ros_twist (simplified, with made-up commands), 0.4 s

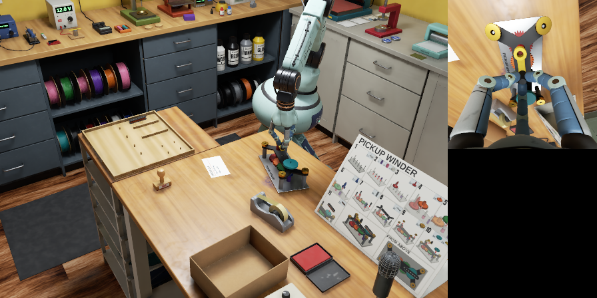R 71 -506 923, 2 1 -100, 99 12 2, 10, tips 0 -13 145, 11 7 146, -11 7 146. Base. Camera 553 -1809 1824, -40 72 -56, 87 49 1

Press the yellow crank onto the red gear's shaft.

twist: {linear: {x: 0.000, y: 0.000, z: -0.010}, angular: {x: 0.00, y: 0.00, z: 0.00}}
gripper: {position: 0.000}
thumb: {thumb_x: 0.000, thumb_y: 0.000, thumb_z: 0.000}
index: {index_x: 0.000, index_y: 0.000, index_z: 0.000}
middle: {middle_x: 0.000, middle_y: 0.000, middle_z: 0.000}
cmd_vel: {linear: {x: 0.000, y: 0.000}, angular: {z: 0.000}}
